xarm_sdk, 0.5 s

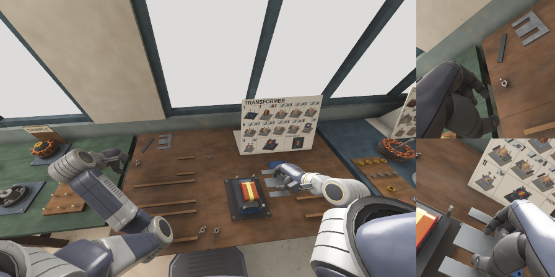R 316 -313 907, 2 18 -98, 100 -3 2, 20, tips 15 23 125, 15 70 125, 7 45 63, -10 43 56, -22 42 51. L 437 319 932, -1 0 -100, -99 -15 0, 17, tips 15 -24 124, 15 -69 125, 7 -43 74, -10 -40 66, -21 -39 59. Base. Camera 109 -9 1456, 65 -7 -76, -10 -99 0
right.set_servo_cartesian([315.7, -313.4, 906.5, 178.9, -10.1, 88.6])
right.set_gripper_position(174)
right.move_thumb(15.5, 22.8, 124.5)
right.move_index(14.9, 70.3, 125.5)
right.move_middle(6.8, 44.8, 62.8)
right.move_ring(-9.8, 42.6, 55.9)
right.move_little(-21.8, 41.6, 50.8)
left.set_servo_cartesian([436.9, 319.1, 932.1, 179.7, 0.3, -81.2])
left.set_gripper_position(151)
left.move_thumb(14.8, -24.2, 124.3)
left.move_index(15.2, -69.1, 125.4)
left.move_middle(6.5, -43.4, 74.0)
left.move_ring(-9.8, -39.8, 66.1)
left.move_little(-21.4, -38.8, 59.3)
base.move(0.0, 0.0, 0.0)

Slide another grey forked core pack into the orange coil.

right.set_servo_cartesian([307.0, -319.8, 889.2, 178.9, -8.4, 88.6])
right.set_gripper_position(43)
right.move_thumb(17.2, 39.9, 120.4)
right.move_index(17.1, 53.8, 121.4)
right.move_middle(6.8, 44.9, 62.8)
right.move_ring(-10.0, 42.4, 56.0)
right.move_little(-21.1, 40.8, 51.3)
left.set_servo_cartesian([436.8, 319.4, 932.3, 179.8, 0.3, -81.2])
left.set_gripper_position(150)
left.move_thumb(15.0, -24.1, 124.3)
left.move_index(15.1, -69.2, 125.4)
left.move_middle(6.5, -43.4, 74.1)
left.move_ring(-9.9, -40.5, 65.3)
left.move_little(-21.0, -39.2, 59.4)
